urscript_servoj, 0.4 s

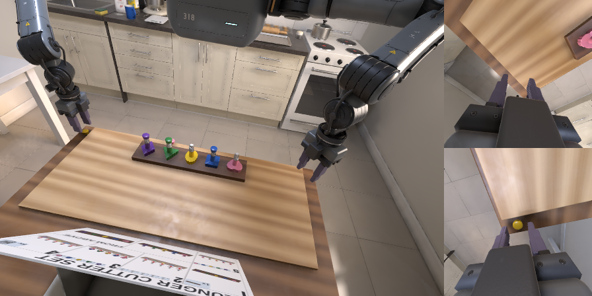R joints 81 88 -122 119 -53 -19 27, 258 -446 43, 0 0 -100, 100 -5 0, 42. L joints 107 68 -126 118 -69 -4 88, 381 370 158, 0 0 -100, -76 -65 0, 42. Torso joints 618. Base. Camera 828 133 604, -73 -4 -69, -16 98 11
servoj([1.4160, 1.5367, -2.1346, 2.0706, -0.9217, -0.3268, 0.4708]) # right
rq_move(142) # right
servoj([1.8702, 1.1927, -2.2014, 2.0675, -1.2100, -0.0669, 1.5289]) # left
rq_move(140) # left
set_torso([0.618])
set_base([0.000, 0.000, 0.0000])

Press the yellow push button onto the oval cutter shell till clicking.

servoj([1.3667, 1.4943, -2.1582, 2.0236, -0.8383, -0.3343, 0.4514]) # right
